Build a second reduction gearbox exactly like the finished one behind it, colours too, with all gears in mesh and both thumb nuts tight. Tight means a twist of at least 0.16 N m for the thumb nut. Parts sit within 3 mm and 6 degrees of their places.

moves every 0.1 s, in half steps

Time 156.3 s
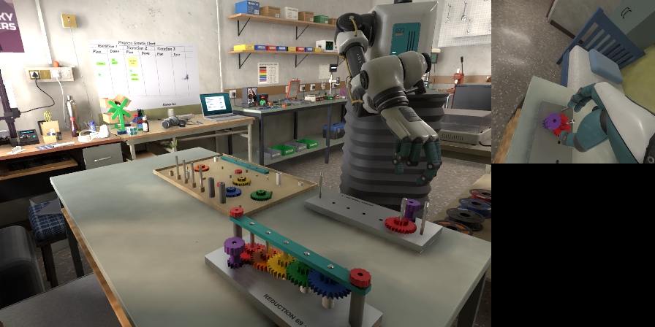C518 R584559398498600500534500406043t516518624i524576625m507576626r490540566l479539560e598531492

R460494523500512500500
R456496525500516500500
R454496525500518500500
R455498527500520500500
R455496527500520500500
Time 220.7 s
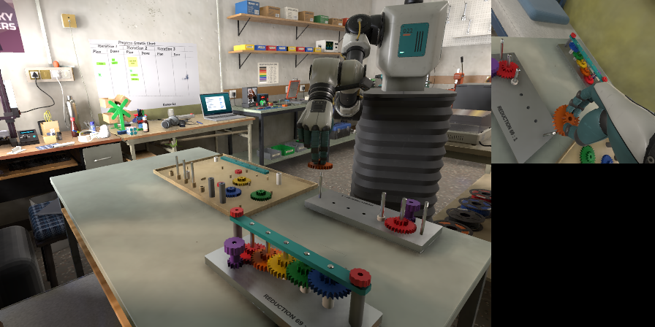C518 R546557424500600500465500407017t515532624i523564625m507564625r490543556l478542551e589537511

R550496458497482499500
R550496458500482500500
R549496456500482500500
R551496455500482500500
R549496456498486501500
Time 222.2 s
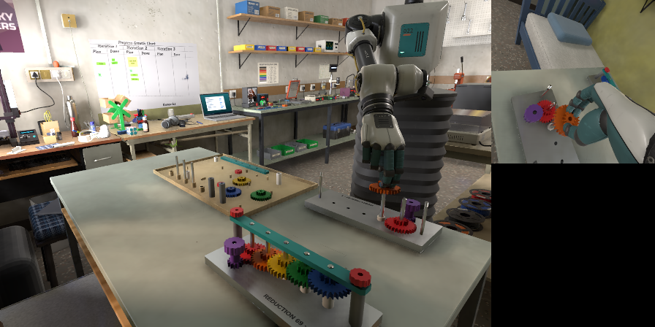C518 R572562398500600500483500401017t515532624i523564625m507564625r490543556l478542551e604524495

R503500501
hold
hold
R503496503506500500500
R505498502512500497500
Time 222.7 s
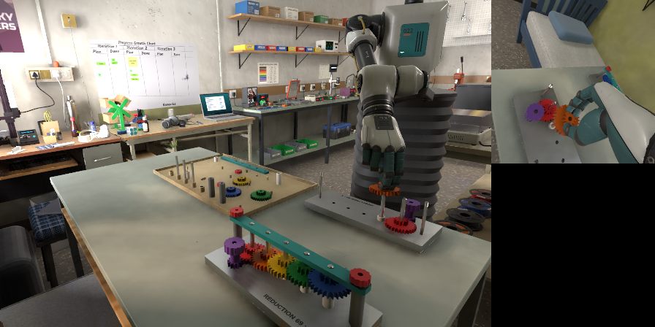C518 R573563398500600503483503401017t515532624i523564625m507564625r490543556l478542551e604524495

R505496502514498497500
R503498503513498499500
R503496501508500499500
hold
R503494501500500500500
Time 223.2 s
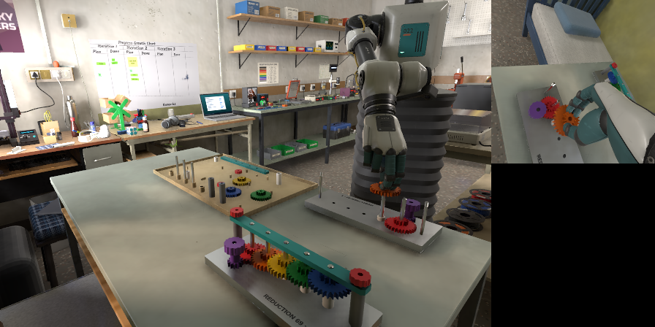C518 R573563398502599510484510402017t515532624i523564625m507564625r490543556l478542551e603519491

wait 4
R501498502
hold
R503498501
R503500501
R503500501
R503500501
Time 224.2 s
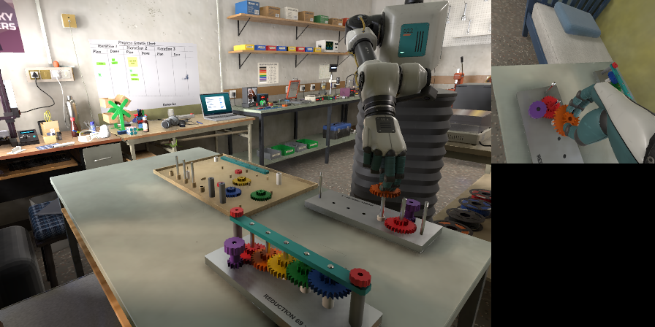C518 R573564398502599510484510402017t515532624i523564625m507564625r490543556l478542551e602519491

R503502501
R503504501
R503506503
R503508503
R503510501
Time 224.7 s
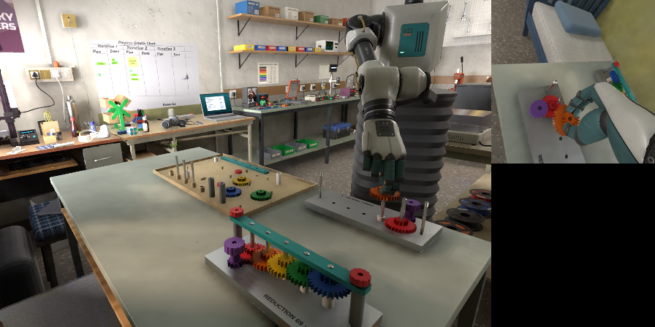C518 R573566398502599510484510402017t515532624i523564625m507564625r490543556l478542551e603520492

R503510501
R503508501
R503508501t501515495m500495498
R501506502
R501506502t501516495i499491497m500493498
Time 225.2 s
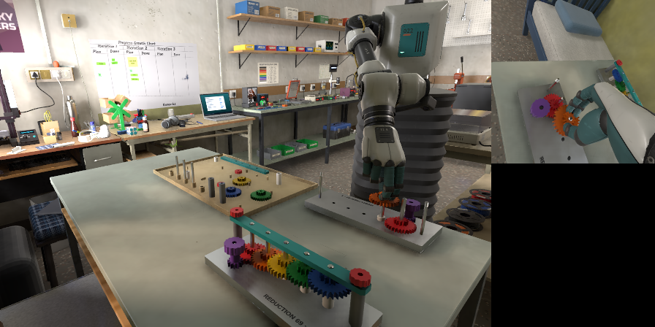C518 R573569398502599510484510402017t515532624i523564625m507564625r490543556l478542551e602520492

R501508502
R503508501
R503506501
R503508501
R503508503
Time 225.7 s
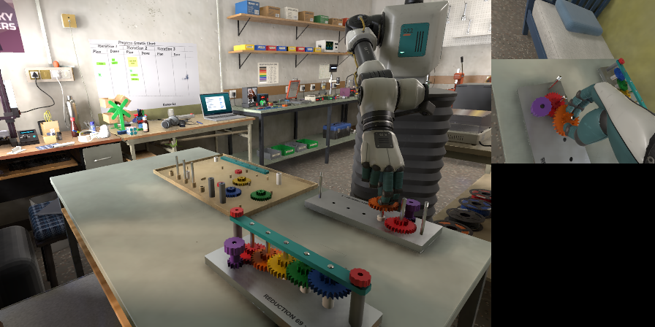C518 R573572398502599510484510402016t515532624i524563625m507564625r490543556l478542551e602520492

R503508503
R502508504
R502510504
R502510504
R503510503
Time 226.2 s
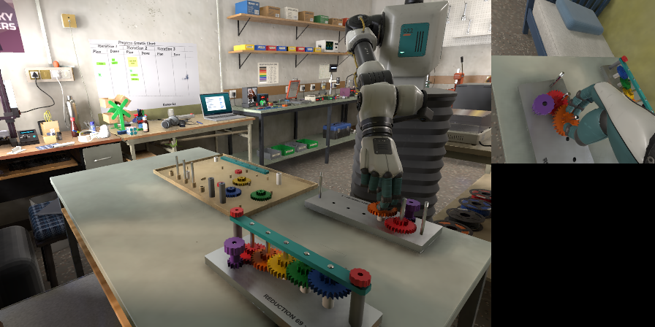C518 R573575399502599510484510402016t515532624i524563625m507564625r490543556l478542551e602520492

R503508501
R503496501i499493498m499492497
hold
hold
R503494503
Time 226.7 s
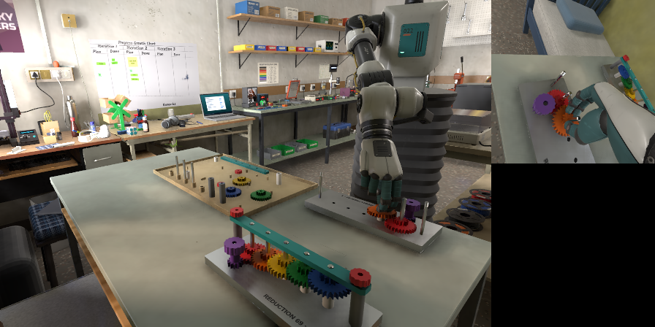C518 R573576398502599510484511402011t515536623i524562625m506562625r490543556l478542551e602520492

hold
hold
Rt502511496m500493497
Rt501505499i499497500m500497499
Rt500499500i500501500m500501500
Rt500497500i500503500m500503500
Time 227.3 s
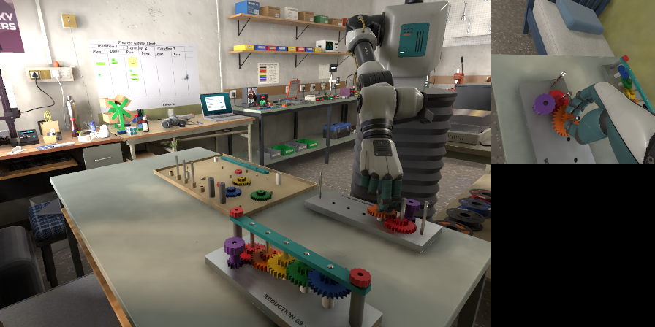C518 R573576399502599510484510402012t515536623i524563625m506563625r490543556l478542551e602520492

Rt500495500i500504500m500505500
Rt500488501i500510500m500509500r500498504l501499503
Rt500489501i500510500m500508500l500499503
Rt500491501i500505500m500504500r500498507l501498506
Ri499500500r500500504l500499503
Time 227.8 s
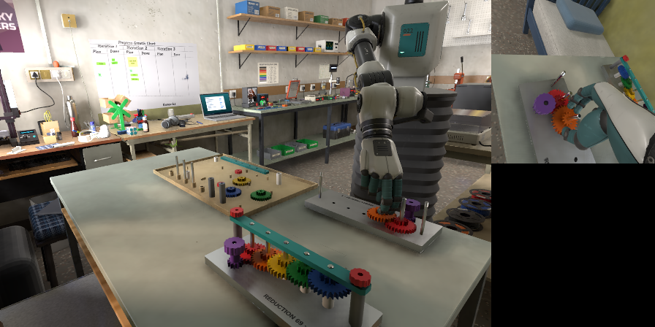C518 R573576399502599510484510402035t515524624i524574625m506573625r490541560l478540554e602520492

Rr500500504
Rr500500502l500500502
Rr500500502
Rr500500502
Rl500500502
Rr500499501
Rr500499501l501500501
Rl501499501
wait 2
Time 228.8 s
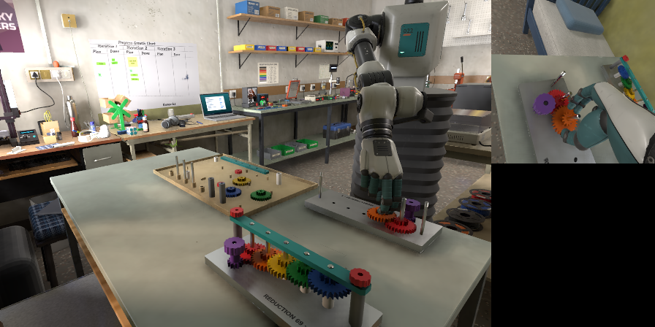C518 R573576399502599510484510402036t515522624i523572625m506573625r490540566l479539560e602520492

R503494501
R503492501
R503486501
R503482501
R501478502
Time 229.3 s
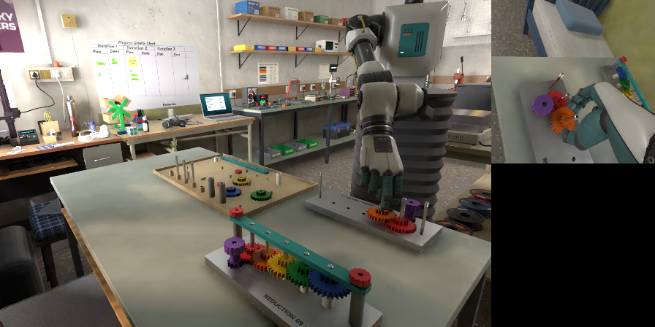C518 R573574399502599510484510402036t515522624i523572625m506573625r490540566l479539560e602520492

R501474502
R502470499
R504466500
R504460500
R503458503
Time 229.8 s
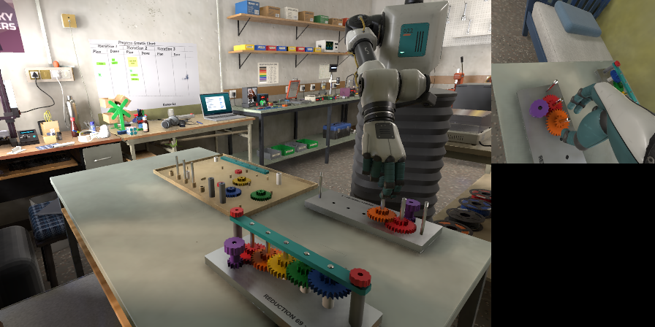C518 R573566398502599510484510402036t515522624i523572625m506573625r490540566l479539560e602520492

R498456505
R493456509
R481466517500506500500
R469478526498512501500
R462488529499518503500
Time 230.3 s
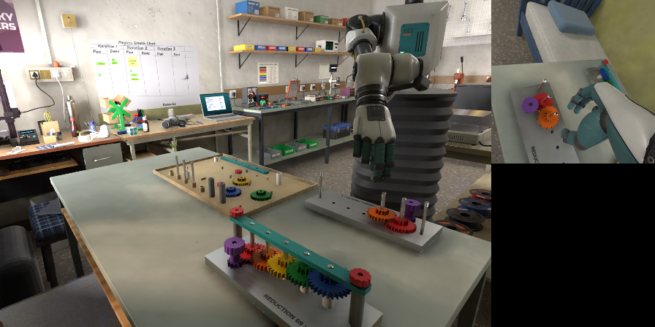C518 R568558402502600509478509403036t515522624i523572625m506573625r490540566l479539560e601521493

R462492529499520503500
R461492527498522501500
R461494527498522501500
R461496525499522503500
R461498527499522503500
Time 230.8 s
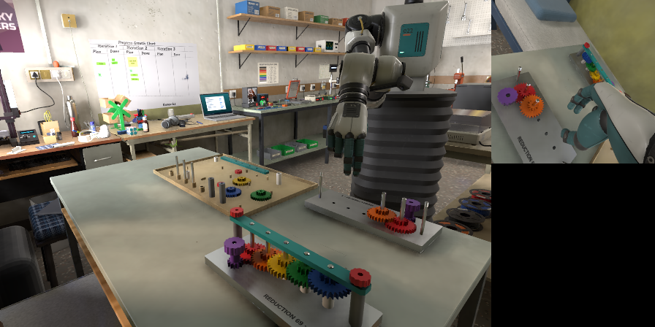C518 R557558409502600507460507409036t515522624i523572625m506573625r490540566l479539560e598526497

R462496529499522503500
R463494530496522502500
R463496530496522502500
R463498530498522501500
R464496528499522503500
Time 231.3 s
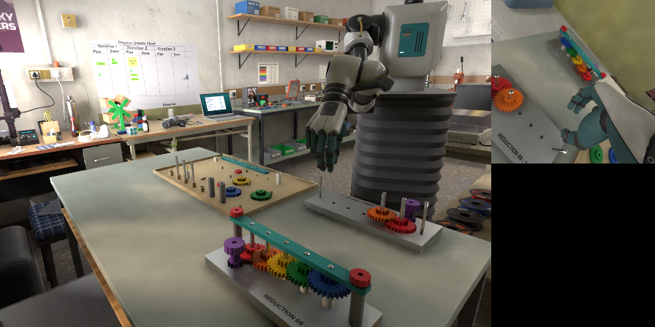C518 R547558416502600504443505418036t515522624i523572625m506573625r490540566l479539560e594530502

R465496530499522503500
R465496530499522503500
R462496529499522503500
R462496529498522501500
R466496527498522501500
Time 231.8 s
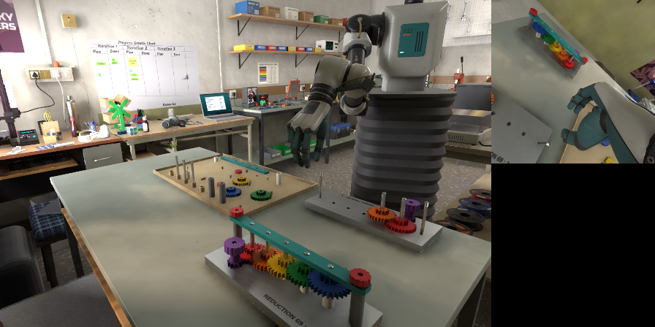C518 R537558423502600503428503431036t515522624i523572625m506573625r490540566l479539560e590532506

R466494527499520503500
R468494526499518503500
R471496525498518501500
R476496521498516501500
R479496517499514503500
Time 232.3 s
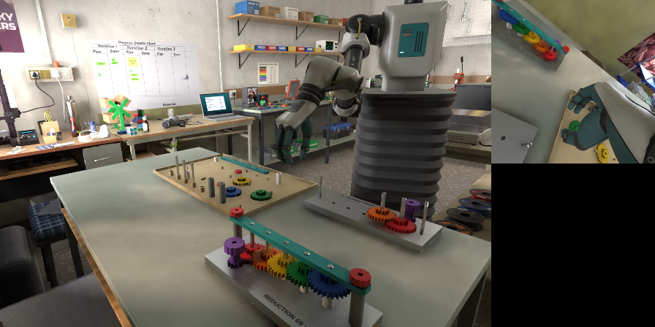C518 R529557429501600501418501443036t515522624i523572625m506573625r490540566l479539560e586534509

R481494512499510503500
R485496511498508501500
R489496509498506501500
R494496507500506500500
R497494503
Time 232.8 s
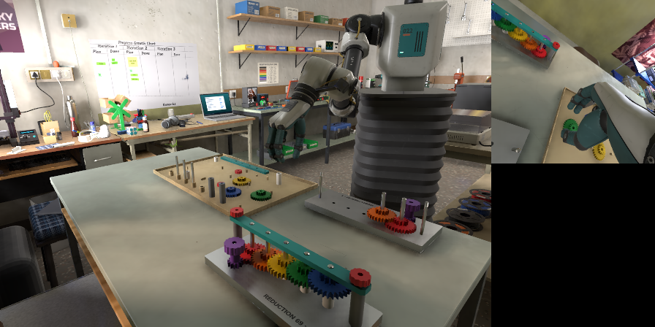C518 R525557431501600500414501449036t515522624i523572625m506573625r490540566l479539560e584534510

hold
hold
hold
B500497504
B500487514
B500475527
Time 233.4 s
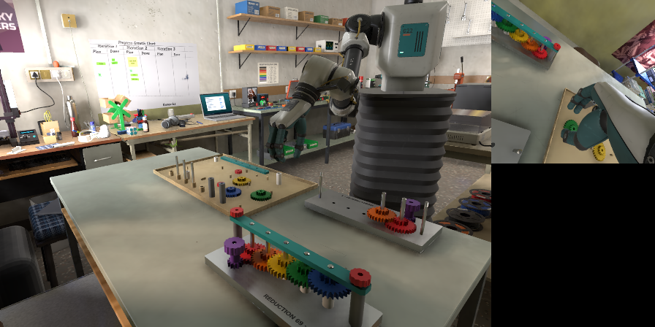C518 R526557429500600500415500447036t515522624i523572625m506573625r490540566l479539560e583533509

B500466537
B500464538
B500468534
B499479523
hold
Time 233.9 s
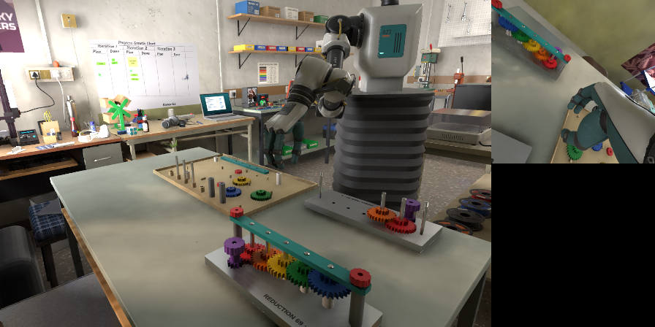C518 R523558420501600500422501438036t515522624i523572625m506573625r490540566l479539560e573533505

R518490501499500503500
hold
R501498502
hold
hold
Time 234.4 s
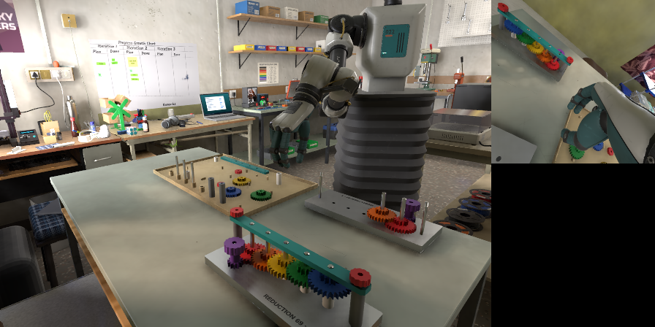C518 R526557419500600500422500438036t515522624i523572625m506573625r490540566l479539560e573534506

hold
hold
hold
hold
R496496506
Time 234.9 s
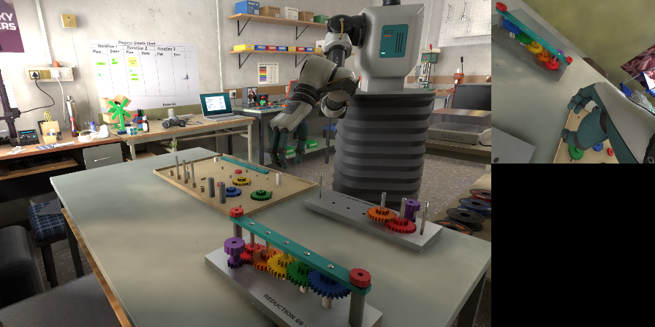C518 R525557419500600500422500438036t515522624i523572625m506573625r490540566l479539560e573534506

R487496512
R475496519
R464496528500502500500
R450496540500506500500
R438496549500510500500
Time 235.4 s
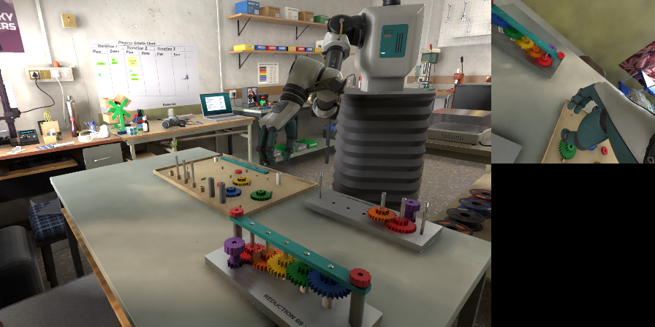C518 R517557425500600500421500439036t515522624i523572625m506573625r490540566l479539560e567535510

R434498555500512500500
R433498558500514500500
R430498557500514500500
R430496557500516500500
R430494557500516500500
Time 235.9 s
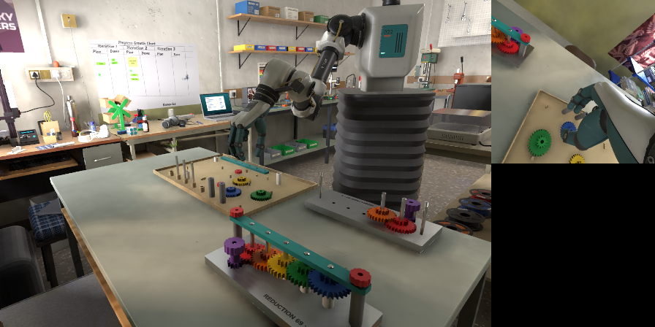C518 R499557439500600500414500449036t515522624i523572625m506573625r490540566l479539560e553535521

R431494559501514502500
R429500559501514502500
R432502556500514500500
R432502556500514500500
R431498554500514500500
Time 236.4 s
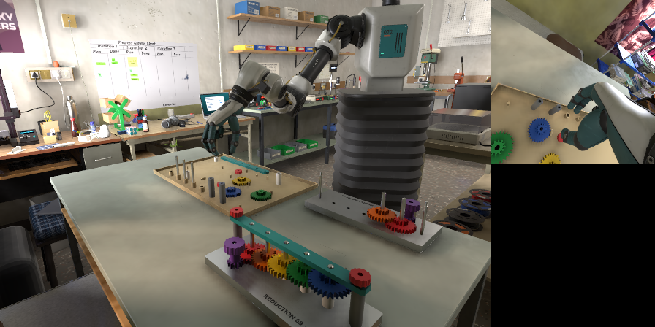C518 R481558453500600500408500460036t515522624i523572625m506573625r490540566l479539560e540532532

R430498555500514500500
R430498557500514500500
R429498559501516502500
R427498560501516502500
R426498556498514501500
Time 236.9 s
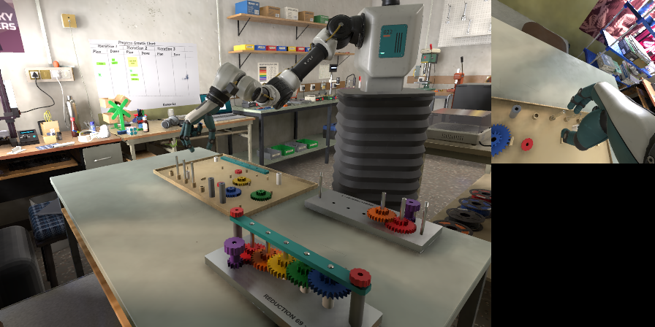C518 R462559468500600500404500473036t515522624i523572625m506573625r490540566l479539560e529525542

R427498554498514501500
R434500551500512500500
R440504549501508502500
R451510540501504502500
R464514532
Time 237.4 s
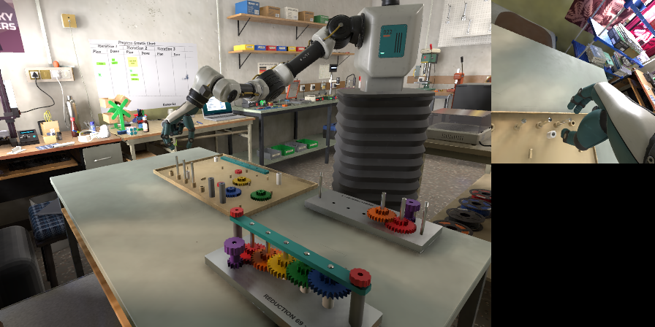C518 R445561480500600500402500481036t515522624i523572625m506572625r490540566l479539560e523519547

R477510523
R486504514
R496500506
hold
hold
hold
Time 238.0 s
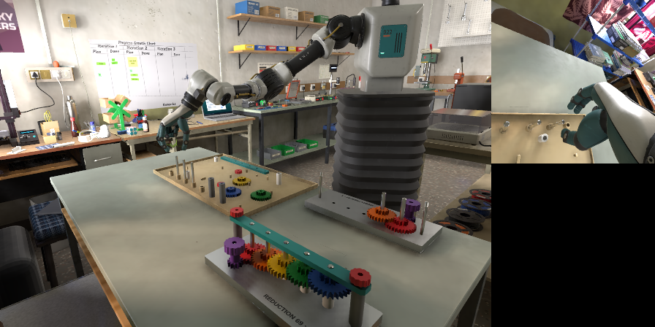C518 R441563483500600500402500481036t515522624i523572625m506573625r490540566l479539560e523518547

hold
Rt500499500i500502501m500499500
Rt500492501i499510502m499490494
Rt500480501i496521501m499478479
Rt500472499i495528498m500473459
Rt500474498i494523497m501482461
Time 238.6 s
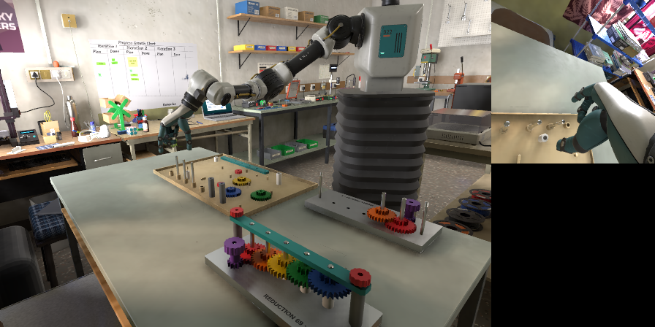C518 R441563483500600500402500481058t515499625i519598626m505545593r490540566l479539560e523518547

Ri495512497
Ri497504499m501500489
Rm500500495
Rm500500496
Rm500500498
R503498501t500516502i499489502
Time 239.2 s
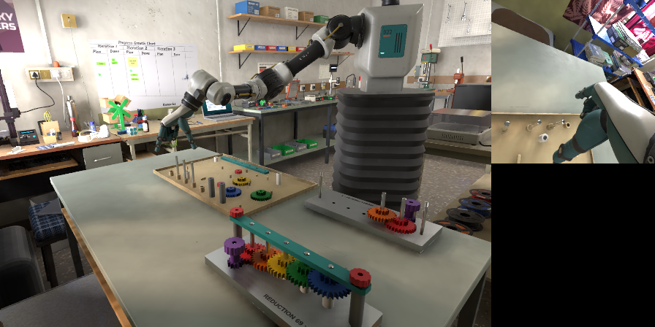C518 R441563483500600500402500481072t515488623i515606624m506543574r490540566l479539560e523518547

R503502501
R504510500t500514501i500485501
R504518500t500509499i500489500
R503522501t500509499i500490499
R503522501t500511500i500489500
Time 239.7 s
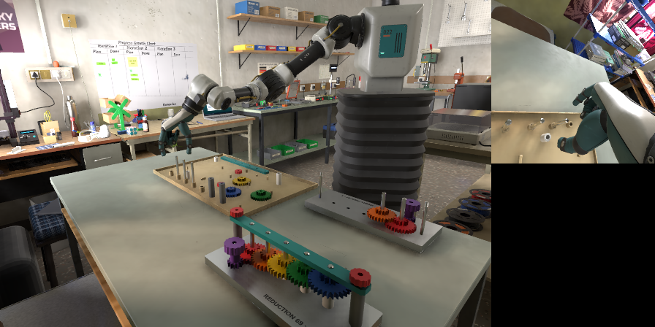C518 R441567483500600500402500481041t515509624i515586625m506543574r490540566l479539560e524519546

R504518500t500512500i500488500
R505514502t500510500i500488500
R505508502t500509500i500488500
Rt500509500i500489500
Rt500508500i500495500
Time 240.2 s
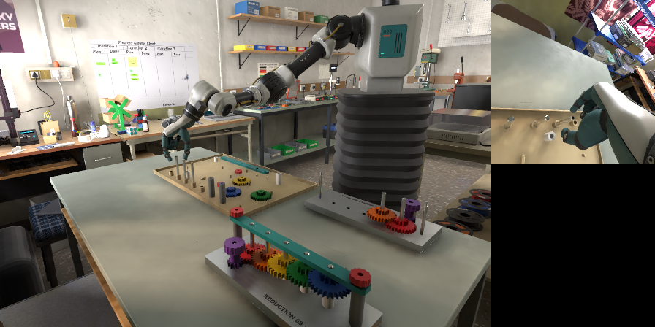C518 R442571483500600500402500481017t515524625i515568626m506543574r490540566l479539560e525521545

Rt500504500i500496500
Rt500500499i500497499
Rt501505498i501491498m500500499r500500499l500500499
Rt500503499i500497499m499500500
Rt500502501i500498501m500500501r500501500
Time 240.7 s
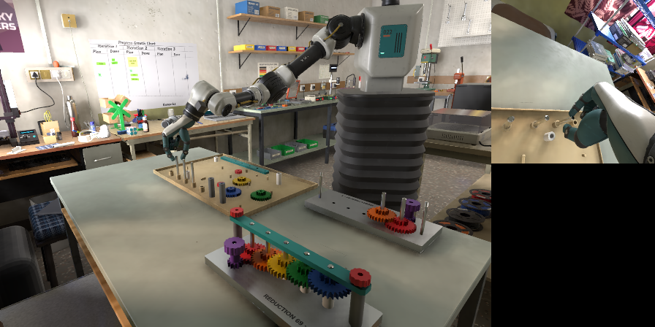C518 R442571483500600500402500481006t515531623i516560624m506543574r490540566l479539559e525521545

Rt500501501i500499501m500500501r500500501
Rt500502501l500500501
Rt500504500i501495500
Rt500505500
Rt500505500i501495500
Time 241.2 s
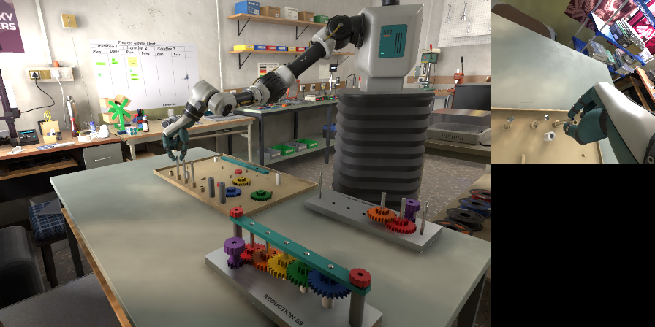C518 R442571483500600500402500481001t515534624i516557626m506543575r490540567l479539560e525521545

Rt499505500i500495500
R503496501t500501500i500498500
Rt501506498i501494498m500500499r500500499l500500499
Rt502511496i502489495m500500497r500500497l501500497
Rt502516494i503485493
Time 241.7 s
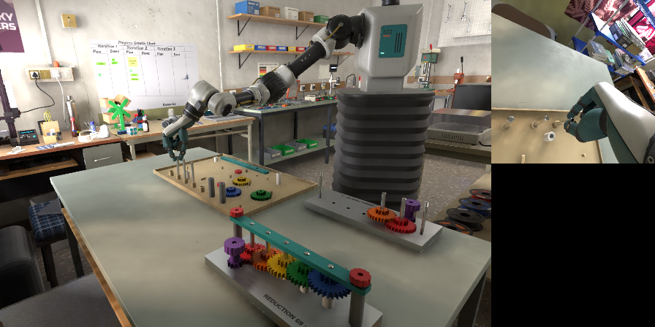C518 R442571483500600500402500481000t515536624i517554626m506543573r490540565l479539559e525521545

Rm500500497r500500497l501501497
Rt501516494i502485494m500500497r500500497l501500497
Ri501484494m500500497r500500497
Rt503516494m500500497r500500497l500500498
Ri503483493m500500497r500500497l500500498
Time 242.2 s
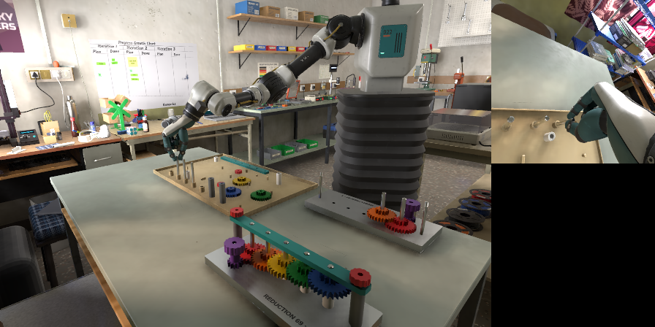C518 R442571483500600500402500481000t514538624i516554625m506543569r490540561l480539555e525521545

Rm500500497l500500498
Rm500500497r500501497l500501498
hold
Ri503484493m500501497
hold
Rr499501499l500501499
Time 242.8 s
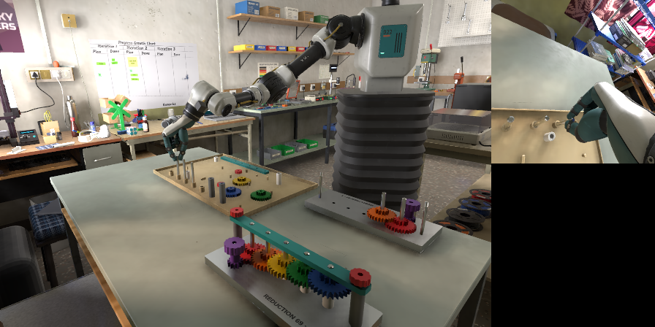C518 R442571483500600500402500481000t514537624i516553625m506545563r491541557l479540552e525521545

R503492501
R503488503
R501482502t504517494r500502499l500501500
R501480502
R503476501
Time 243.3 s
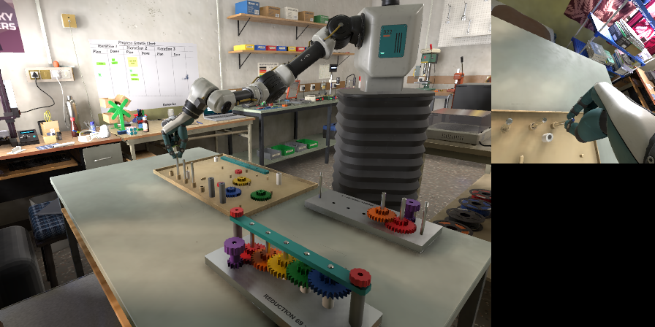C518 R441568483500600500402500481000t515537624i517553625m506545563r490543556l478542551e525520545

R504478500
R504478500
R504478500
R505470502
R505460502
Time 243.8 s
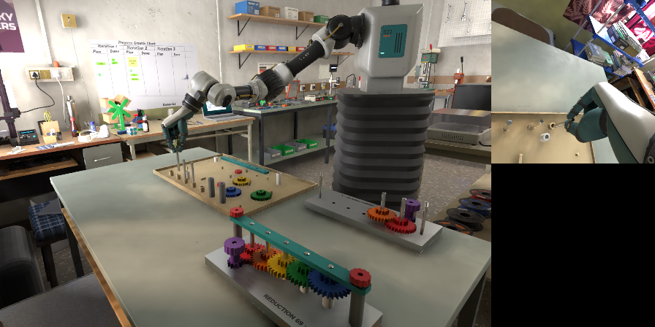C518 R442563483500600500402500481000t515537624i517553625m506545563r490543556l478542551e523518547

R505442502
R503428503
R514424497
R530430483
R552450470500496500500
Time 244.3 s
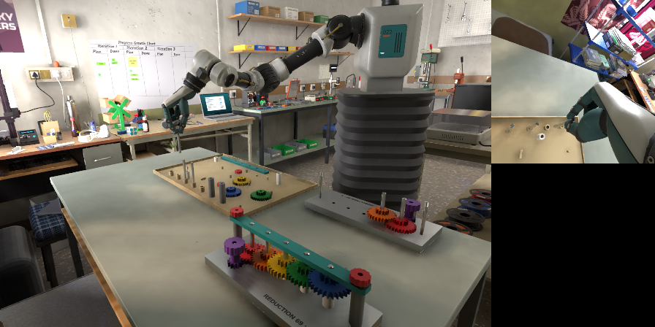C518 R446547481500600500402500481000t515537624i517553625m506545563r490543556l478542551e519513550

R568472461500492500500
R579490456500486500500
R582494453500482500500
R580494452500482500500
R578496453499482498500t505517494
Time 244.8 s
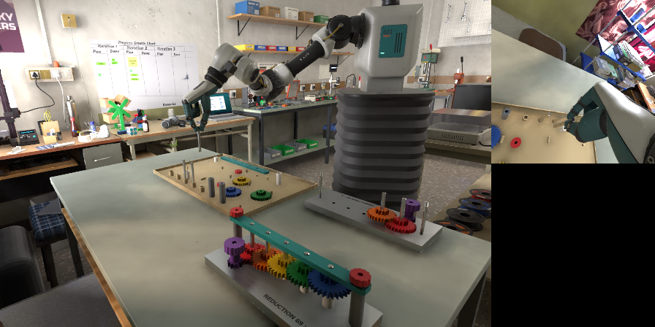C518 R465545469499600500405499468000t515537624i517553625m506545563r490543556l478542551e523519548

R580498452500480500500
R580500454500480500500
R580498452500480500500
R578494453500482500500
R577494451498480501500
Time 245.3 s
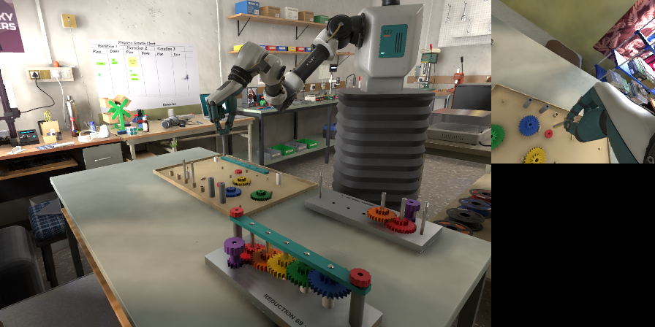C518 R485545456499600499412499453000t516537624i517553625m506545563r490543556l478542551e533528539

R579496450498480501500
R579498455500480500500
R580498458500482500500
R578498459500482500500
R577498455498480501500
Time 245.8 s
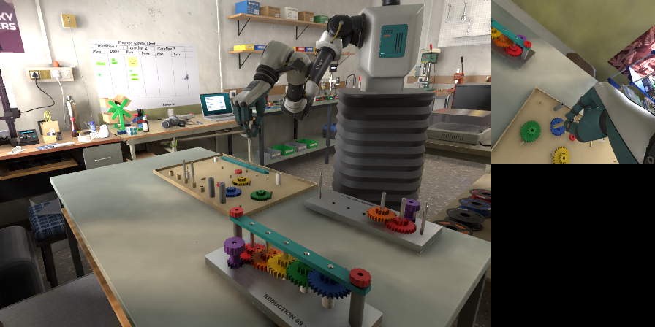C518 R504545444499600499421498438000t516537624i517553625m506545563r490543556l478542551e547536527

R576498454498480501500
R575496452498480501500
R574494454500482500500
R577494455500482500500
R580496458501480502500
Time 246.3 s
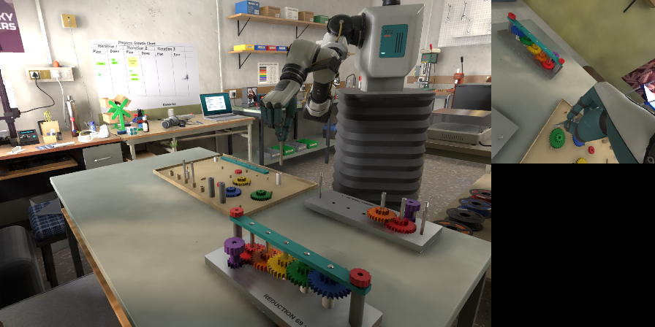C518 R523545432499600498433498426000t516537624i517553625m506545563r490543556l478542551e564538516

R582494458499480503500
R582496458498480501500
R581498456498482501500
R581500456500482500500
R581498456500480500500
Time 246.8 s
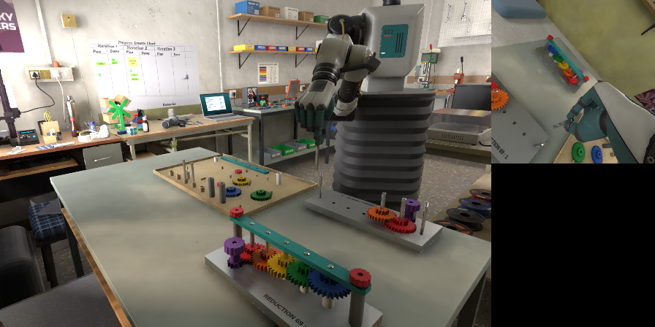C518 R544545420498600498447497415000t516537624i517553625m506545563r490543556l478542551e581537508

R580496454498482501500
R579498456498484501500
R578500457498488501500t499509497i501492497
R576508460500494500500t499510496i502490496
R500496504500500500500t498501501i500500501m500499511r500497510l501497509
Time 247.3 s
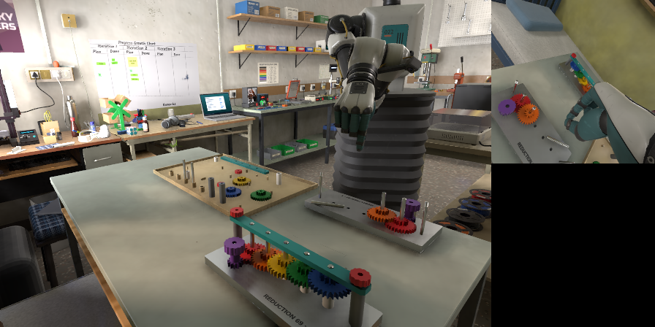C518 R563546409498600497456497410000t517541623i517551625m506544563r490543556l478542551e595532501

R468490522
Rt499502501
Rt499503499i500496499l500500502
Rt500510496i502489496m500500499r500501499l500500498
Rt501516494i503483494m500500497r500500497
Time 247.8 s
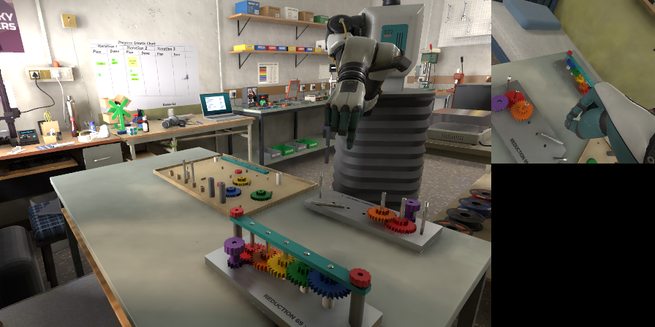C518 R557545412498600497455496411000t515540624i517551625m506544573r490540565l479539559e592534503

Rt501518493i503482492r500500497l501500497
Rt502518493m500500497r500500497l501501497
Rm500500497r500500497
Rm500500497r500500497l500500498
Rm500500497r500500497l500500498
Rm500500497l500500498
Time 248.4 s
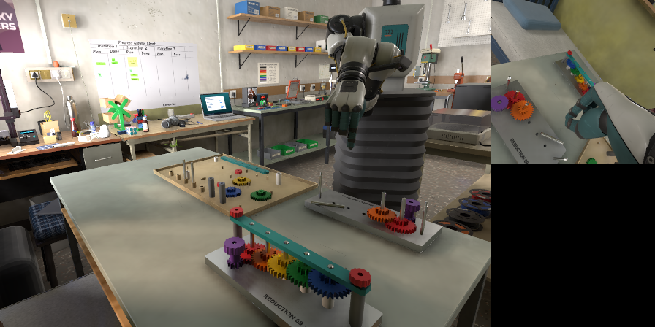C518 R557545412498600497455496411000t515541624i519550625m506544568r490540560l479540554e592534503

Rm500500497r500501497l500501498
Rm500500497l500501498
Rm500501498
Ri501484493m500501498r500501499
Rt501514495i500488495l500501499
Rt500497501i498508502m500500502r500501500
